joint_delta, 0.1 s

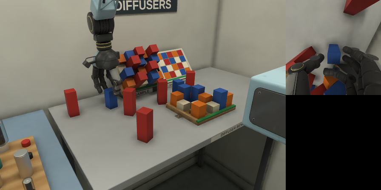R joints -30 58 -25 85 26 43 -11, 810 166 949, 3 -7 -100, 99 14 2, 57, tips 0 -41 176, 30 37 178, 0 39 178, -30 -17 149. Torso joints 655. Base. Camera 22 512 1286, 77 -50 -40, -55 -83 -2

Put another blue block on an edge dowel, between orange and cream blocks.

R500500500500500500500480t500512500i500499500m500492501r500500499 B500500500
